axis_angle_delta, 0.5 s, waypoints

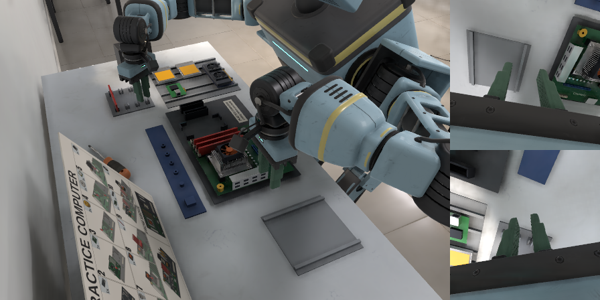R 511 -264 93, 0 0 -100, 83 56 0, 19. L 360 254 162, 0 -1 -100, 1 -100 1, 39. Base. Camera 659 735 732, -29 -69 -66, -92 40 -2

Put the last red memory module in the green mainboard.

right position: 4.7 -6.3 -0.7; rotation: -0.01 -0.03 -1.00 18.8; gripper: 2.2
left position: 0.0 0.0 0.0
base: 0.0 0.0 0.0
